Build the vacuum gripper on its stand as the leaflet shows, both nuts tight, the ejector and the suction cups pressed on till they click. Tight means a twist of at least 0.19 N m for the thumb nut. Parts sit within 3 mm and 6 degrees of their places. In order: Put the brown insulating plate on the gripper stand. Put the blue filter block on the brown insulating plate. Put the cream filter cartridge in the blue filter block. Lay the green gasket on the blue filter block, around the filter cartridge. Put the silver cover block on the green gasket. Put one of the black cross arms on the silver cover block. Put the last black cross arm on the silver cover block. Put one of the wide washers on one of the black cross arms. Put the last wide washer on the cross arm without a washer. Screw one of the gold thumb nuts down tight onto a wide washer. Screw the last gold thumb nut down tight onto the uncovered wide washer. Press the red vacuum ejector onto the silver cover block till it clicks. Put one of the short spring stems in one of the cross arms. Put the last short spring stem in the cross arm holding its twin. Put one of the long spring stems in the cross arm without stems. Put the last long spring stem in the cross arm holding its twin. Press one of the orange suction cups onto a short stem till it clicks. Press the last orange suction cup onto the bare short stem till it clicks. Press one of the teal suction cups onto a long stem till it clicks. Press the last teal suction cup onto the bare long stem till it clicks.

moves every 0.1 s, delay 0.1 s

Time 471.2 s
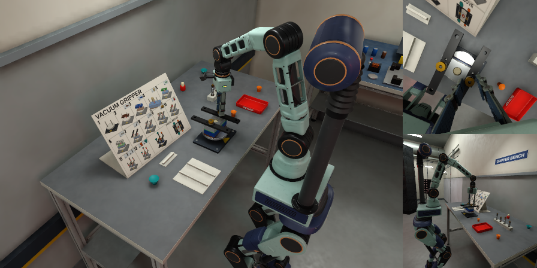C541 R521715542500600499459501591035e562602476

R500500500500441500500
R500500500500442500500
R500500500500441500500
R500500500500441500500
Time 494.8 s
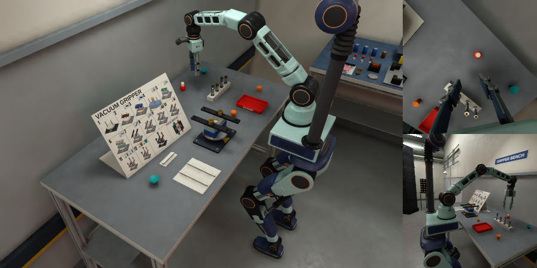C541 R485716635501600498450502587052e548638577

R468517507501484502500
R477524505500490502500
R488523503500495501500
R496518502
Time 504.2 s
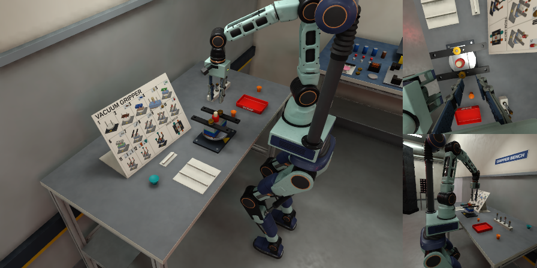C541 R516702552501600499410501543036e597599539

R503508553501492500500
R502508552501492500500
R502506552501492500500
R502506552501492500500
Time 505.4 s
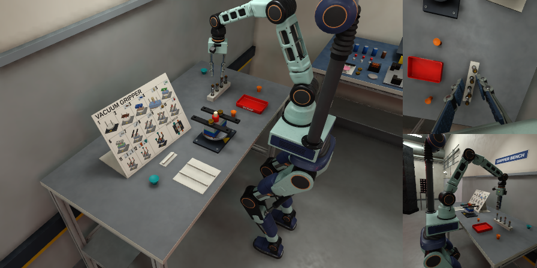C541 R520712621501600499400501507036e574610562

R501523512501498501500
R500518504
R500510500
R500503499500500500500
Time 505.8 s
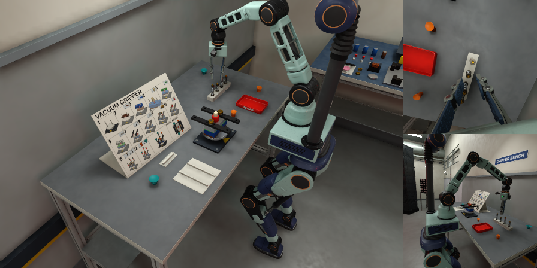C541 R521721626501600499400501504036e571612565

hold
R500500500
R500502500
R502509499
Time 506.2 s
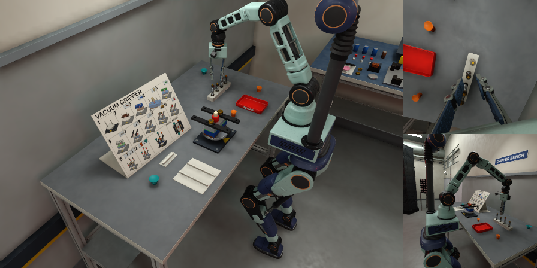C541 R521721626501600499400501504036e571612565

R504517499
R503521499
R501521500
R500522500
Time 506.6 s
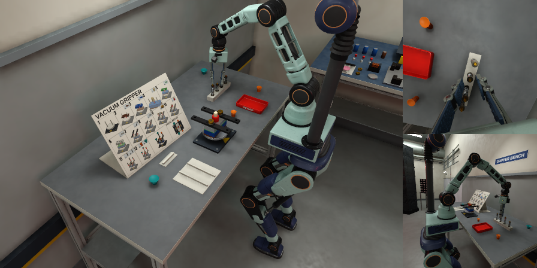C541 R522730626501600499400501504036e569614567

R500521500
R499517500
R500513500
R500506500
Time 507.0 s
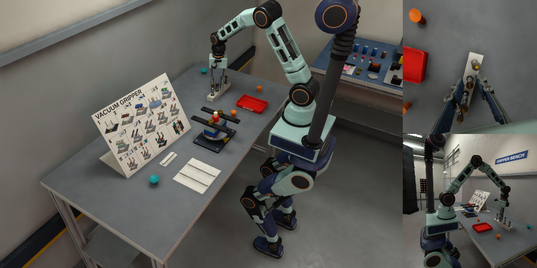C541 R522738626501600499400501504036e566617569

R500502500
hold
R500500500500500500464
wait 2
R499500500
hold
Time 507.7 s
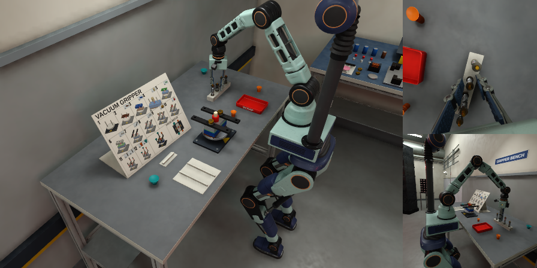C541 R522738626501600499400501504036e566617569

hold
hold
hold
hold
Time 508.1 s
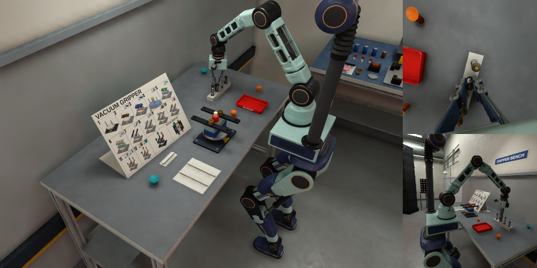C541 R521738626501600499400501504015e566617569

hold
hold
hold
R500488500
R500476501
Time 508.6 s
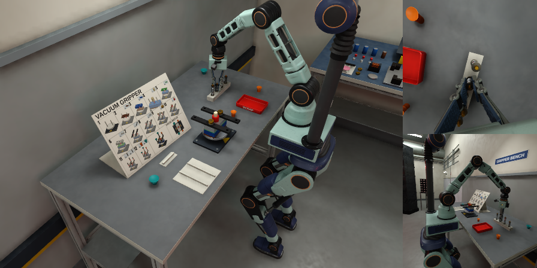C541 R521736626501600499400501504015e567616569

R500469501
R500468500
R499464495
R498460488
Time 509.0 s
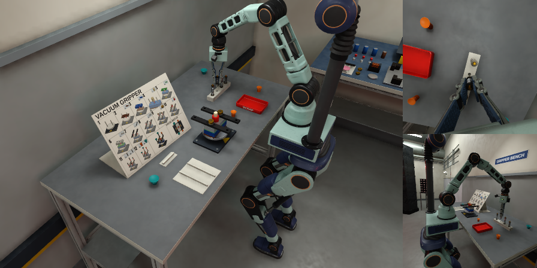C541 R521722625500600499400500504015e572612565

R495465475
R491472462
R489481454
R488488451
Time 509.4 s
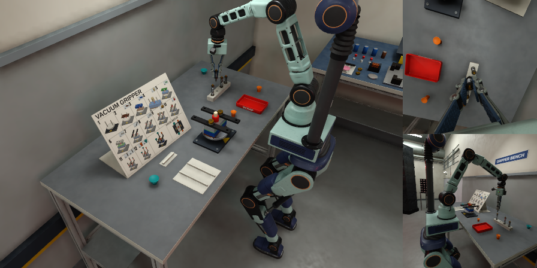C541 R518709610500600500400500504015e578606555

R488492451
R488492450
R489491450
R488491450
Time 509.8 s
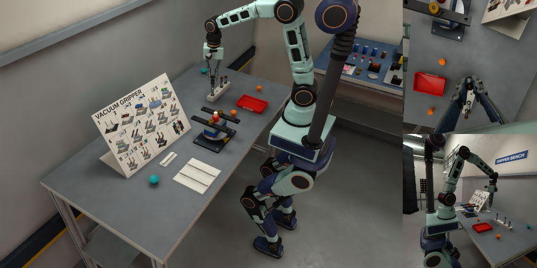C541 R512705589501600500400501504015e583603547

R488491450
R488491452
R488491453
R489494452
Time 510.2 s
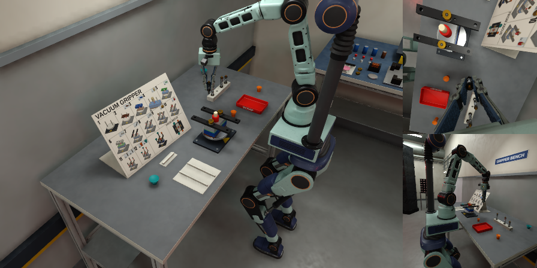C541 R507701567501600500400501504015e586601542

R492504461
R494513471
R496517484
R498517494
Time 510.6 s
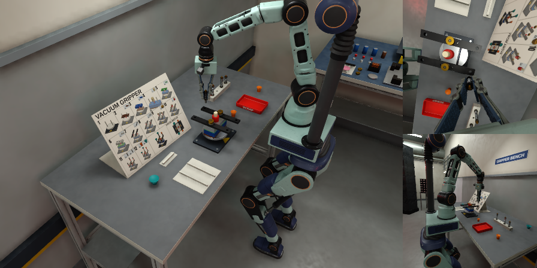C541 R504706554501600500400501504015e584602539

R500510499
R500503500500500500500
hold
hold
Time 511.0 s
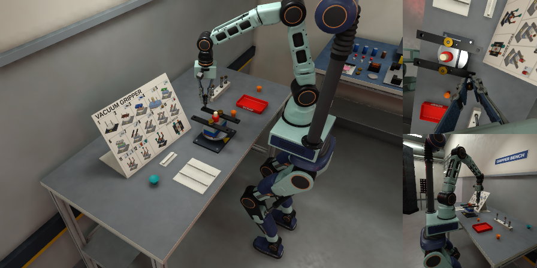C541 R504708553501600500400501504015e583602539

R499502500
R498504499
R498504499
R499504500
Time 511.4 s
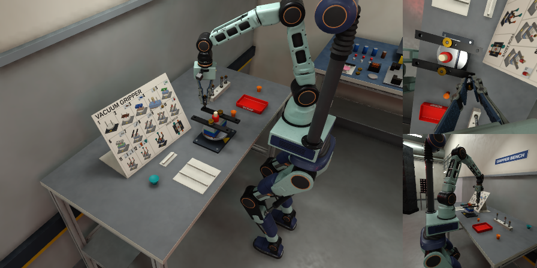C541 R503710553501600500400501504015e582603539

R499505500
R500506500
hold
R500501500
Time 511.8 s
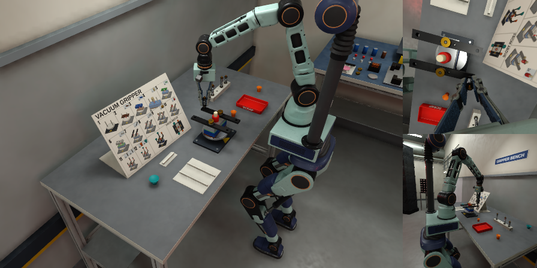C541 R503712553501600500400501504015e581603539

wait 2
R500504500
R500507499
R500509500
R500508500
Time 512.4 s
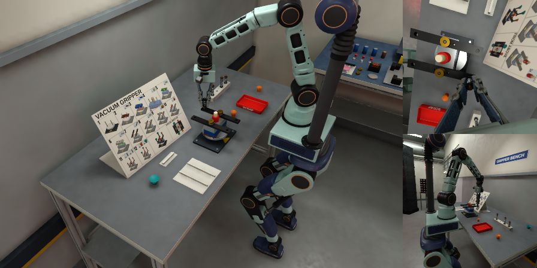C541 R503714553501600500400501504015e580603539

hold
R500501500500500500519
hold
hold
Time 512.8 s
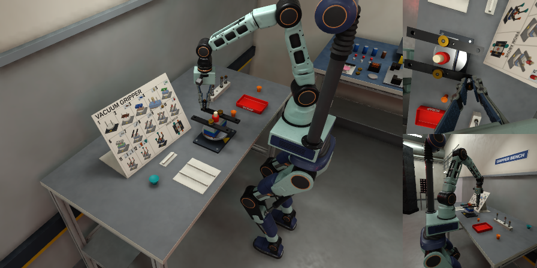C541 R503715553501600500400501504019e579604539

hold
hold
hold
R500490500
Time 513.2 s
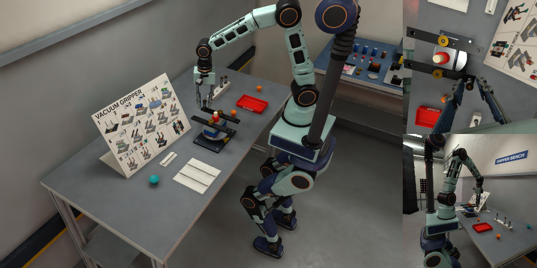C541 R503715553501600500400501504034e579604539

R500480500
R500476500
R499475501
R499475500
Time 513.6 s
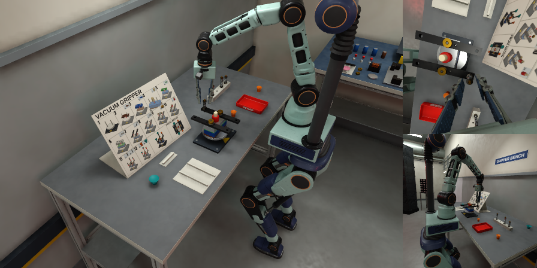C541 R503706553501600500400501504034e583602539

R499474500
R499479500
R500486500
R500493500
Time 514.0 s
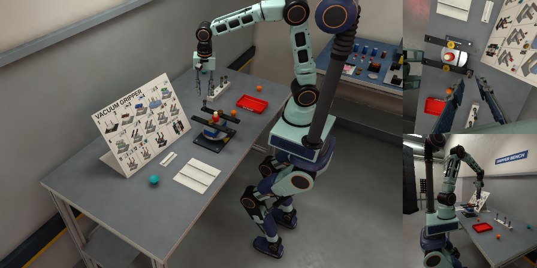C541 R502697553501600500400501504034e586601539

hold
hold
hold
B496499500
B485495500
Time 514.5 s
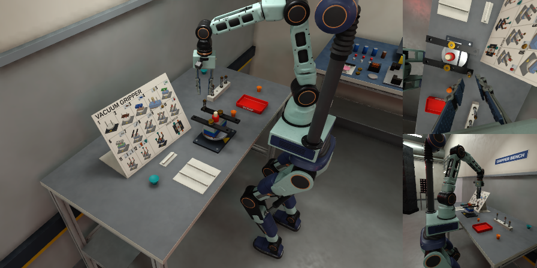C541 R503696553501600500400501504034e586601539

B469491499
B456488499
B450487499
B453487499
